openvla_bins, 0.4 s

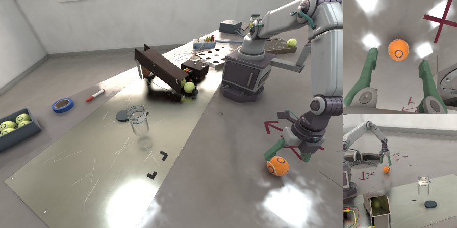R 375 139 511, 7 73 68, 100 0 -10, 100. Camera 1288, -6 -73 -68

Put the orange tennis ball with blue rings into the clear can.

128 140 138 128 128 128 254
